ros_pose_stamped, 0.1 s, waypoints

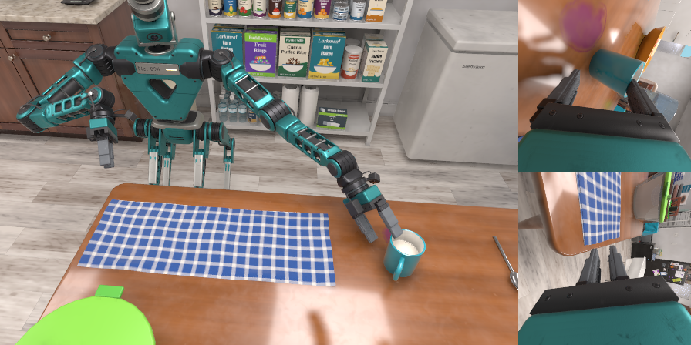R 476 -58 107, 80 26 -54, 52 14 84, 20. L 632 727 63, 63 55 -55, 41 36 84, 85. Camera 1163 449 761, -72 -6 -69, -9 100 1
right_pose: {position: {x: 0.4756, y: -0.0580, z: 0.1066}, orientation: {x: 0.526, y: 0.703, z: 0.392, w: 0.276}}
right_gripper: {position: 0.0199}
left_pose: {position: {x: 0.6321, y: 0.7270, z: 0.0628}, orientation: {x: 0.364, y: 0.801, z: 0.432, w: 0.199}}
left_gripper: {position: 0.0849}

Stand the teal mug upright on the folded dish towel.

right_pose: {position: {x: 0.4763, y: -0.0579, z: 0.1067}, orientation: {x: 0.526, y: 0.703, z: 0.391, w: 0.276}}
left_pose: {position: {x: 0.6287, y: 0.7238, z: 0.0623}, orientation: {x: 0.370, y: 0.811, z: 0.413, w: 0.187}}
left_gripper: {position: 0.0845}
